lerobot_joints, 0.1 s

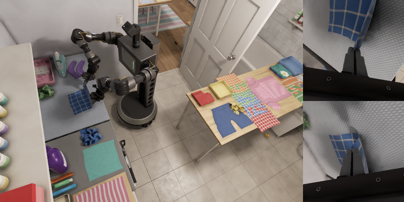R joints 112 12 -120 123 -71 -27 119, 538 -139 925, 57 -4 -82, -81 15 -57, 2. L joints 112 16 -123 113 -50 -24 81, 583 93 925, 55 -17 -82, -81 15 -57, 2. Torso joints 678. Base. Camera 796 997 2238, -41 -39 -83, -78 62 9
{"right_j1.pos": 112.2, "right_j2.pos": 12.3, "right_j3.pos": -119.9, "right_j4.pos": 123.3, "right_j5.pos": -71.3, "right_j6.pos": -27.2, "right_j7.pos": 119.0, "right_grip.pos": 2, "left_j1.pos": 112.1, "left_j2.pos": 16.1, "left_j3.pos": -122.7, "left_j4.pos": 113.4, "left_j5.pos": -49.7, "left_j6.pos": -24.3, "left_j7.pos": 80.9, "left_grip.pos": 2, "t1.pos": 678.3, "forward.pos": 0.0, "left.pos": 0.0, "turn_left.pos": 0.0}

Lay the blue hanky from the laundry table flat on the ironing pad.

{"right_j1.pos": 110.3, "right_j2.pos": 9.3, "right_j3.pos": -121.5, "right_j4.pos": 126.4, "right_j5.pos": -73.1, "right_j6.pos": -30.4, "right_j7.pos": 125.8, "right_grip.pos": 3, "left_j1.pos": 110.5, "left_j2.pos": 16.5, "left_j3.pos": -124.3, "left_j4.pos": 117.6, "left_j5.pos": -48.8, "left_j6.pos": -29.5, "left_j7.pos": 82.6, "left_grip.pos": 3, "t1.pos": 677.4, "forward.pos": -0.2, "left.pos": 0.0, "turn_left.pos": 0.0}
